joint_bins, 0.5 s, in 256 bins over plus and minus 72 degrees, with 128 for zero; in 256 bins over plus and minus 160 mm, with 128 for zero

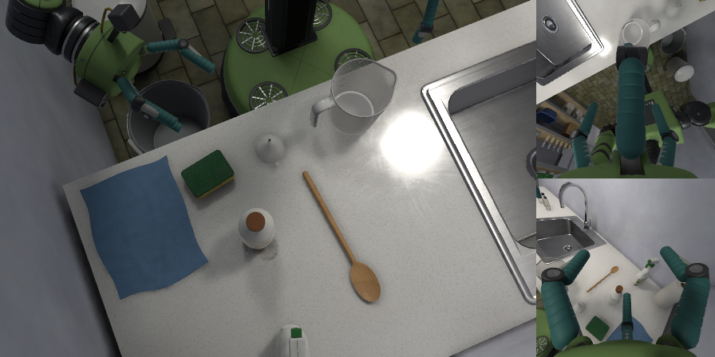R joints 39 113 -17 89 -14 57 -103, 445 -423 1363, 78 59 -20, 51 -41 76, 102. L joints 143 -12 -106 37 144 -115 54, 409 -61 1323, 0 0 -100, 0 -100 0, 102. Torso joints 729. Camera 711 -426 2055, -20 8 -98, 39 92 0

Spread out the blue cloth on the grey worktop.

155 105 93 127 157 69 188 255 128 128 128 128 128 128 128 255 128
